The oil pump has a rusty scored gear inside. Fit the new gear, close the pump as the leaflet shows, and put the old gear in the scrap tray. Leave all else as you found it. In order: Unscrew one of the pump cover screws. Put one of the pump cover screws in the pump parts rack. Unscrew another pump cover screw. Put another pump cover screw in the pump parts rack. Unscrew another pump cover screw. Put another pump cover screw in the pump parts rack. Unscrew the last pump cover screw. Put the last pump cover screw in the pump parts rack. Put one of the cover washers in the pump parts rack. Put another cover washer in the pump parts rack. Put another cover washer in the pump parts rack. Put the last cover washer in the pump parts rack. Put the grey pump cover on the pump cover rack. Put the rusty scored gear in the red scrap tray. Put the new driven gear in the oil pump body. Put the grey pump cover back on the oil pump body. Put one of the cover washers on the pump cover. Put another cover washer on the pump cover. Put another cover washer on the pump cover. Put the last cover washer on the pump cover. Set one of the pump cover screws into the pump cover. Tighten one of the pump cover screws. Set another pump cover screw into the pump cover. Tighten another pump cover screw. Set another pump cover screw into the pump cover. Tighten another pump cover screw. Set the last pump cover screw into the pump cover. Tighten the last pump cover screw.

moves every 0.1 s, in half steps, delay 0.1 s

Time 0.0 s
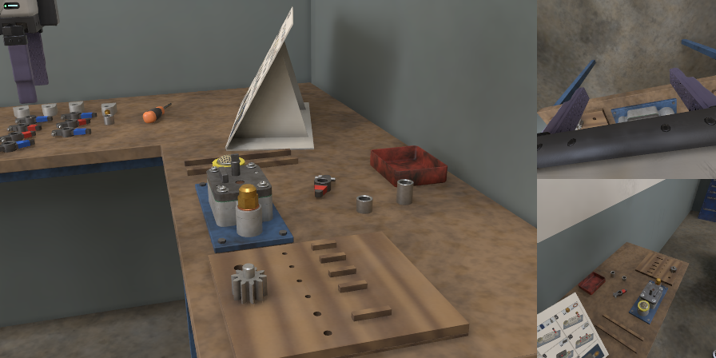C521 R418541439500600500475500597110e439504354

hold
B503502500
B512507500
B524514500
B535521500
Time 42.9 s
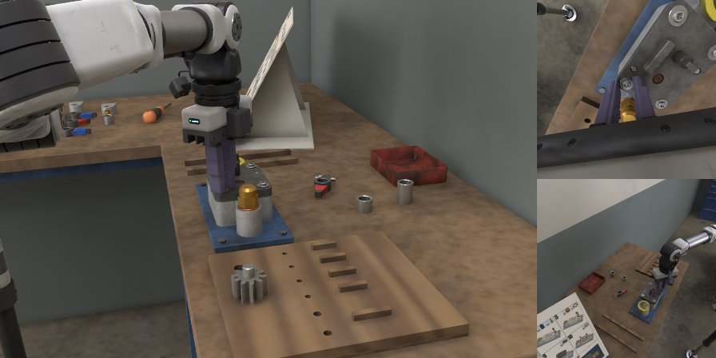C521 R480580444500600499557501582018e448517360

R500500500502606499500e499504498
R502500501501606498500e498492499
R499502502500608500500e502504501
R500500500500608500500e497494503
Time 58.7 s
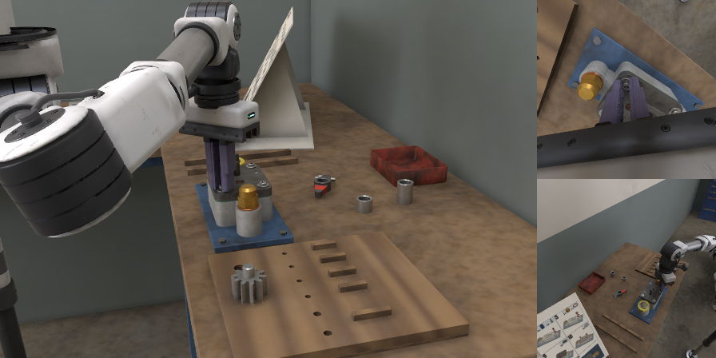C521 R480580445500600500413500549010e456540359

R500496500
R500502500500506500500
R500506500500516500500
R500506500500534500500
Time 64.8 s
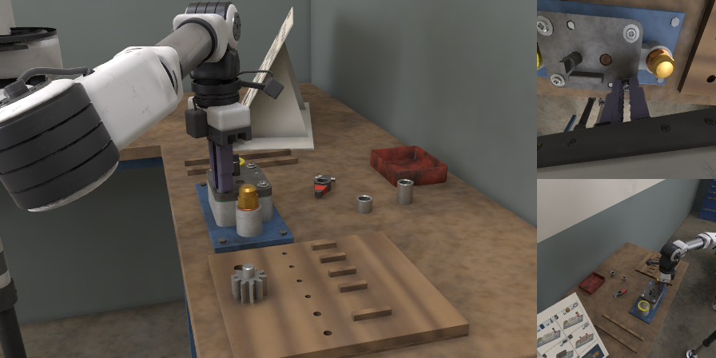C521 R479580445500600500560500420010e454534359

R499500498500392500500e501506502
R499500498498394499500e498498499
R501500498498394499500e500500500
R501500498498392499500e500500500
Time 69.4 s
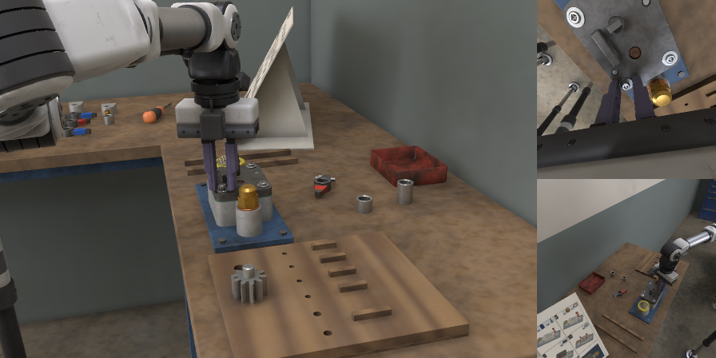C521 R479580445500600500598500479018e447516360

R499500502500608500500e500502500
R500500500500608500500e498496499
R500500500500606500500e503510497
R501500498500606500500e498496499
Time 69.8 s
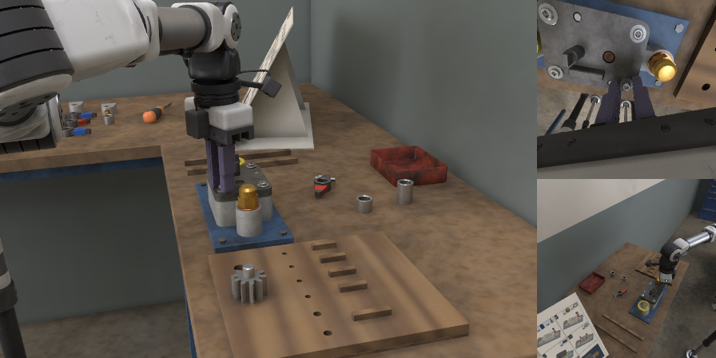C521 R479580445500600500554500416018e447516361

R500500500500608500500e501502498
R500500500500608500500e498492501
R500500500500608500500e502502501
R500500500500608500500e502504499
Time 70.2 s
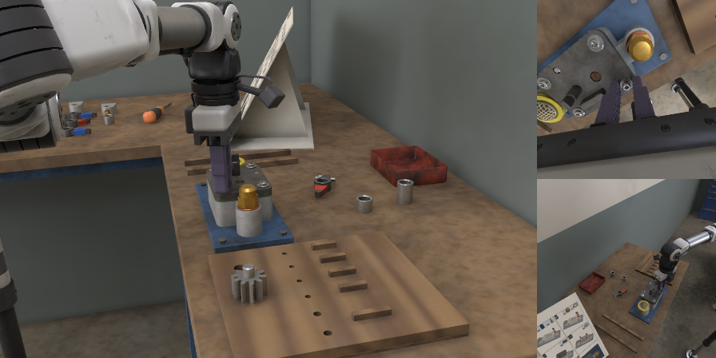C521 R480580445500600500479500402018e447516360

R499500502500606500500e502504499
R500500500500600500500e499496502
R500500500500592500500e502506499
R500500500500574500500
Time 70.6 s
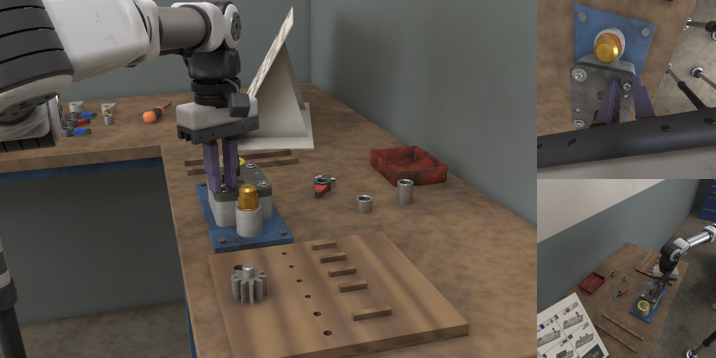C521 R480580445500600500418500443018e447516360

R500500500500550500500
R498500499500530500500
hold
R500500500
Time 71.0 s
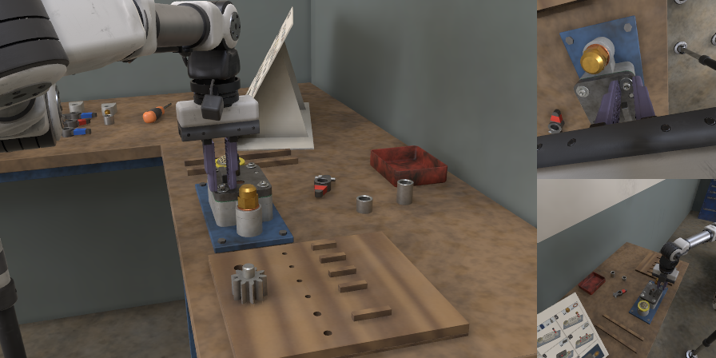C521 R480580445500600500404500474018e446514361

hold
hold
R500500500500500500482
hold
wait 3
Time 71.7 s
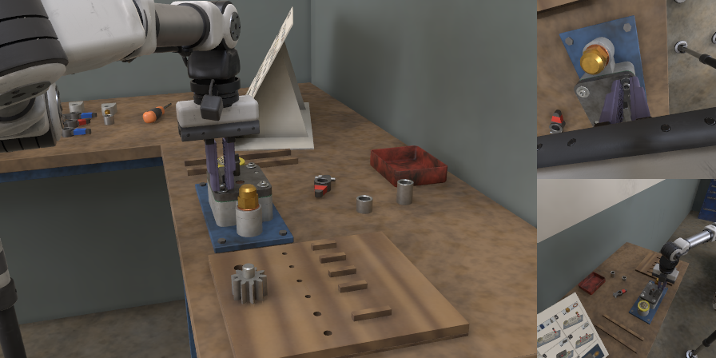C521 R480580445500600500404501474010e446514361

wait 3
R500500500500494500500
R500500500500484500500e507514498
R500500500500466500500e509524496
R500500500500444500500e512532495
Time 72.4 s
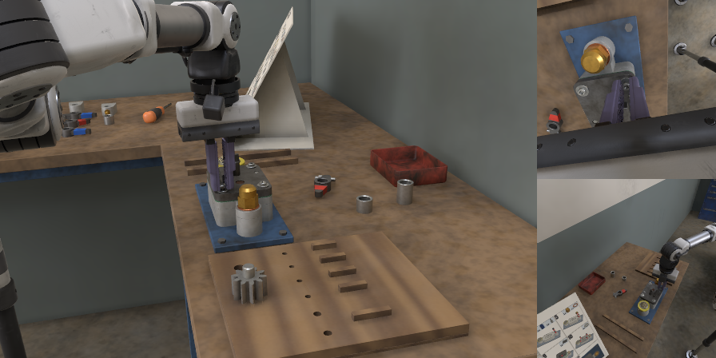C521 R480580445500600500405500469010e447515360

R500500500500422500500e516540494
R500500500500406500500e520546495
R502500501500398500500e522550496
R502500501500394500500e521550500
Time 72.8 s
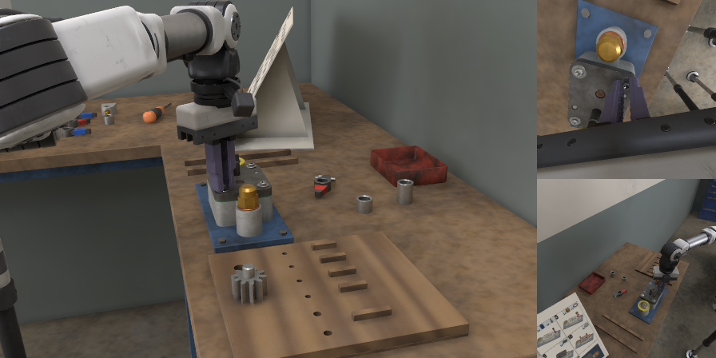C521 R480580445500600500434500425010e450523359

R500500500500392500500e519548499
R500500500500392500500e518548501
R500500500500394500500e510530501
R500500500500394500500e502508501
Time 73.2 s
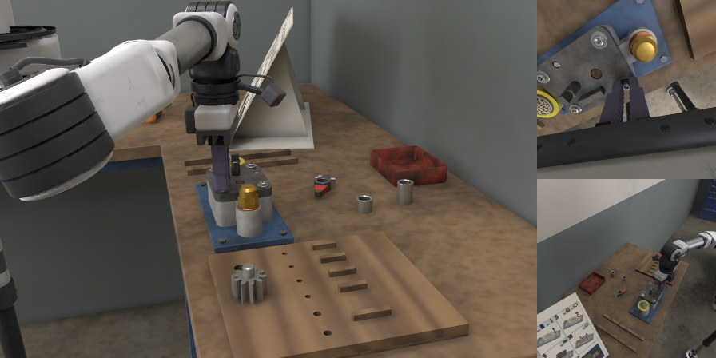C521 R479580445500600500506500400010e454533359

R500500500500392500500e504508501
R500500500500392500500e498496499
R500500500500392500500e500500500
R500500500500392500500e496492499
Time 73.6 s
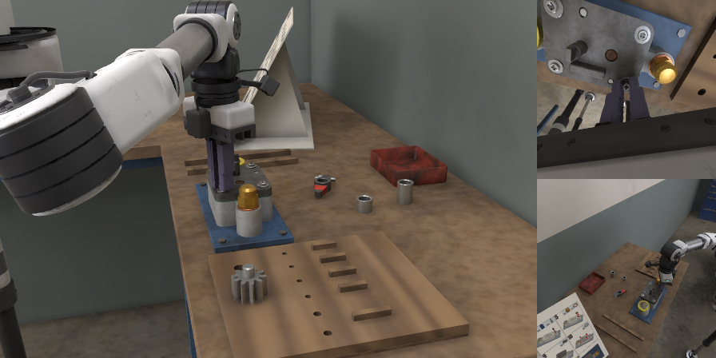C521 R479580445500600500581500441010e455535359

R500500500500392500500e501504498
R500500500500394500500e498496499
R500500500500394500500e500502500
R501500498500392500500e499504498
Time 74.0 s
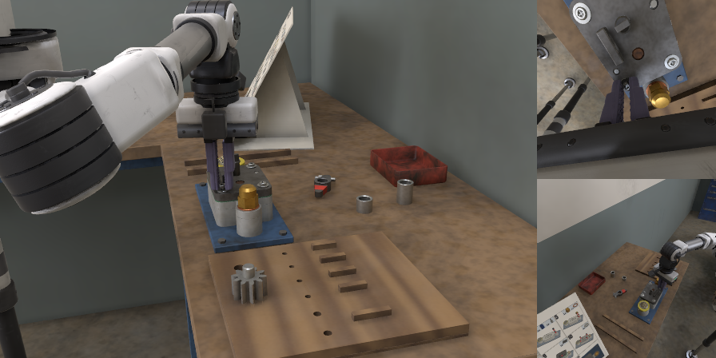C521 R479580445500600500600500506010e455535359

R501500498500392500500e499500498
R500500500500394500500e498494499
R500500500500394500500e498494499
R500500500500392500500e502508501
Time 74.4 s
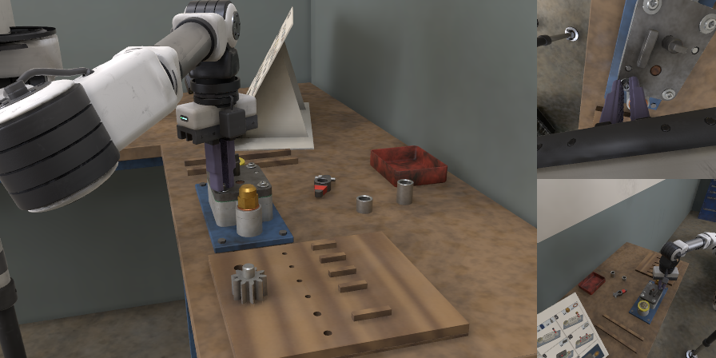C521 R479580445500600500566500575010e454535359

R500502500500392500500e498498499
R500502500500392500500e502506501
R500502500500392500500e500496500
R502502501500392500500e502502501
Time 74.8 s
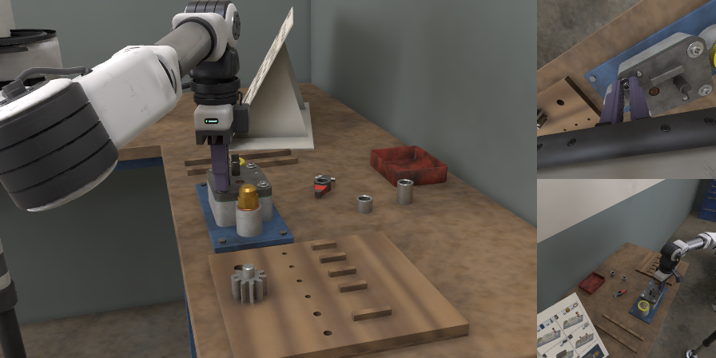C521 R480579445500600500494500600010e455535359

R502502501500400500500e508518502
R502500501500410500500
R502500501500426500500
R502500501501448498500
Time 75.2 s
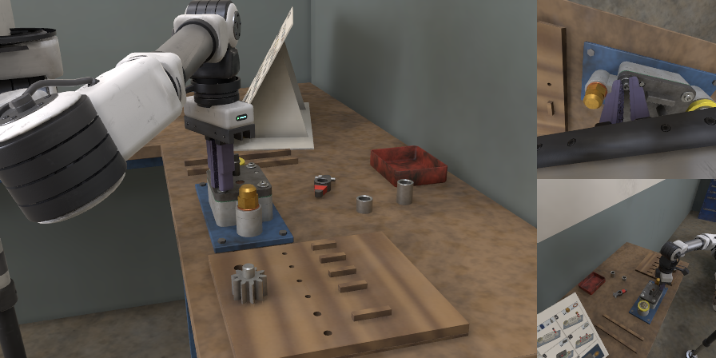C521 R480579445500600500429500570010e456538359

R502500501501470498500
R502498501500488500500
hold
R502496501
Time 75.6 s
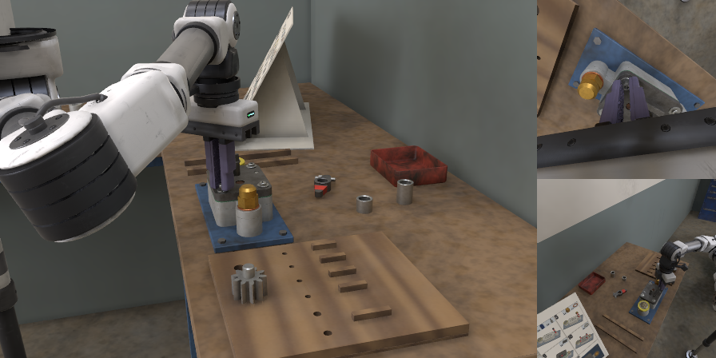C521 R480579445500600500413500549010e457542360

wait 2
R502496501501500498515
R502496501501500498508
hold
R502496501500502500500
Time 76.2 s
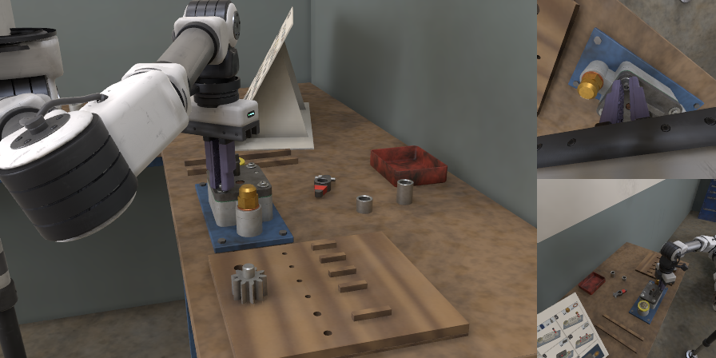C521 R480579445500600500413500549010e457542360

hold
hold
R500500500500506500500
R500502500500516500500
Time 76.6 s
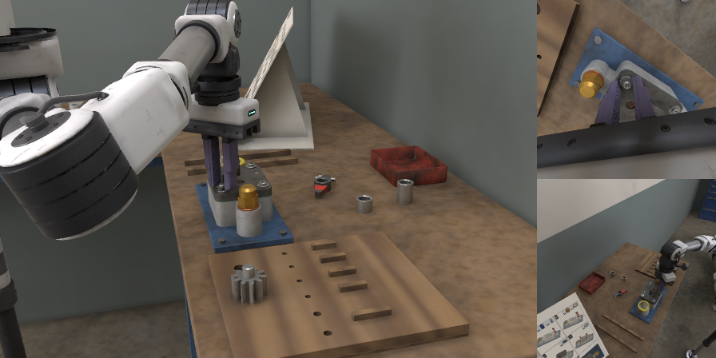C521 R480579445500600500414500550018e457541360

R500504500500536500500
R500504500500556500500
R498502499500576500500
R498498499500594500500e481456495
